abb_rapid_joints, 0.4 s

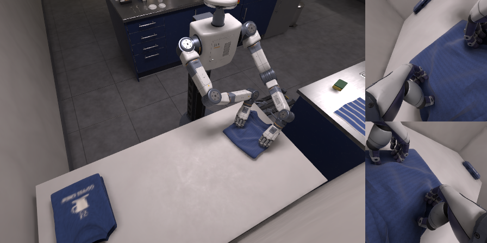R joints 59 -3 -100 80 37 -107 141, 455 50 26, 1 0 -100, 60 -80 0, 46, tips 15 16 125, 20 77 125, 4 77 125, -12 77 122, -28 79 110. L joints 46 14 -39 52 69 -67 -64, 637 96 26, 1 0 -100, -26 97 0, 46, tips 15 -16 124, 21 -77 125, 4 -77 125, -13 -77 122, -28 -80 110. Torso joints 778. Base. Camera 1020 -689 1183, -53 25 -81, 43 90 0
T_ROB_R: MoveAbsJ [58.6,-3.2,-100.2,79.6,36.9,-107.0,141.4], vmax, fine, tool0;
T_ROB_R: g_MoveTo 45.9;
T_ROB_R: Set_thumb [15.4,16.1,124.5];
T_ROB_R: Set_index [20.5,76.7,125.2];
T_ROB_R: Set_middle [3.8,77.2,125.3];
T_ROB_R: Set_ring [-12.3,77.5,121.7];
T_ROB_R: Set_little [-28.0,79.4,109.6];
T_ROB_L: MoveAbsJ [45.8,14.2,-39.4,51.9,68.6,-66.6,-63.6], vmax, fine, tool0;
T_ROB_L: g_MoveTo 45.9;
T_ROB_L: Set_thumb [15.0,-16.3,124.3];
T_ROB_L: Set_index [21.0,-77.1,124.6];
T_ROB_L: Set_middle [4.1,-77.4,125.1];
T_ROB_L: Set_ring [-12.7,-77.5,121.9];
T_ROB_L: Set_little [-27.7,-79.7,109.6];
Set_torso [777.8];
Set_base [0.0,0.0,0.0];

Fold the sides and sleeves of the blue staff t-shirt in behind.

T_ROB_R: MoveAbsJ [59.9,2.0,-102.6,86.8,34.9,-104.5,137.8], vmax, fine, tool0;
T_ROB_R: g_MoveTo 46.2;
T_ROB_R: Set_thumb [15.3,15.9,124.6];
T_ROB_R: Set_index [20.9,77.5,125.5];
T_ROB_R: Set_middle [3.8,76.6,125.3];
T_ROB_R: Set_ring [-12.2,76.8,121.7];
T_ROB_R: Set_little [-28.0,78.7,109.6];
T_ROB_L: MoveAbsJ [41.9,16.5,-39.1,59.6,64.7,-63.6,-53.0], vmax, fine, tool0;
T_ROB_L: g_MoveTo 47.5;
T_ROB_L: Set_thumb [15.7,-15.9,124.4];
T_ROB_L: Set_index [21.0,-78.2,125.6];
T_ROB_L: Set_middle [4.1,-78.0,125.2];
T_ROB_L: Set_ring [-12.6,-76.7,121.9];
T_ROB_L: Set_little [-27.6,-79.1,109.5];
